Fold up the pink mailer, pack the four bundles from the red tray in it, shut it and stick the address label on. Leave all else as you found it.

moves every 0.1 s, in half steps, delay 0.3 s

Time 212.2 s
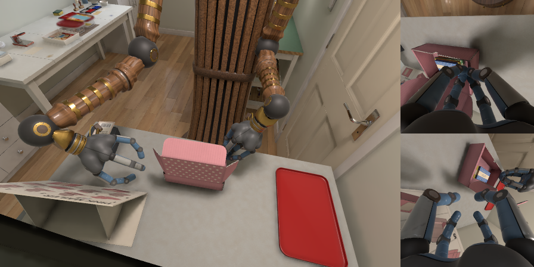C548 R455645341567574511568445451054t500464679i537500679m500537679r463500679e458586426 L539663368455589495574541554000t500506678i511500680m501492680r490498679e585599474

R544496513
R539500512502504498500
R537506511503510495500
R529510510506518491500i501502501
R524514509509524486500
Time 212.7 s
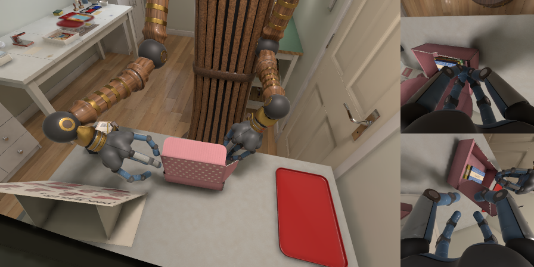C548 R468644344567574511568446451054t500464679i536499678m500537679r463500679e463590432 L539664368455589495574541554000t500506678i511500680m501492680r490498679e585599474

R520516508509528486500i503503502
R519516510510528488500i503504502
R512508508507518492500i503504501
hold
hold
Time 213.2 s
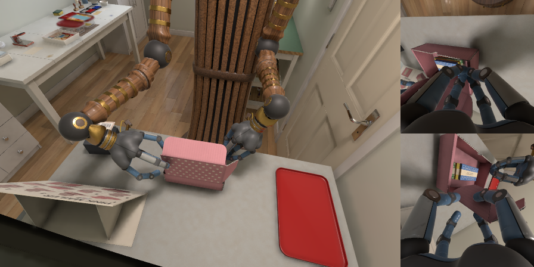C548 R475648346575566502552444435054t500464679i536498679m500537679r463500679e466594439 L539664368455589495574540554000t500506678i511500680m501492680r490498679e585599474

Rm501499500
Rt500503500i498502500m500497500r503500500
R506498501500502500500t500505500i495501500m500495500r506500500
R508500500500504500500t500505500m501500500
R508500498500506500500t500505500i494501500m501501500r506500500
R508500498500506500500t500505500i494501500m501502500r506500500
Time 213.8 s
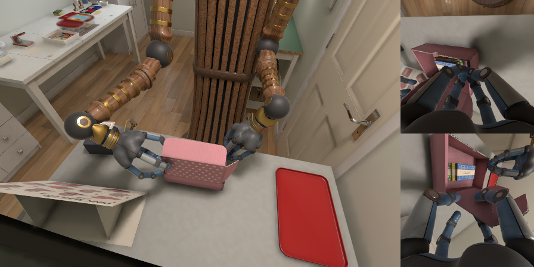C548 R476648346576565500547444431051t500465679i536499679m499536679r464500679e467594440 L539664368455589495574541554000t500506678i511500680m501492680r490498679e585599474

R508500498498504500500t500505500i494501500r506500500
R508500498498504500500t500505500i493501499r506500499
R508500498500506500500t500505500i493501499r506500499
R508500498500506500500t500505500i493501499r506500500
R508500498500506500500t500505500i493501499r500501500
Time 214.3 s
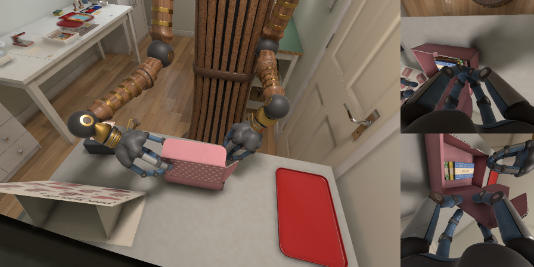C548 R478648345576564496544444430043t500474679i530499680m499536679r473500679e468595443 L539664368455589495574541554000t500506678i511500680m501492680r490498679e585599474

R508500498t500505500i493501499r499500499
R508500498500504500500t500505500i493501499r499500499
R508500498500506500500t500505500i494501499
R508500498500506500500t500505500i499501499
R508500498t500505500
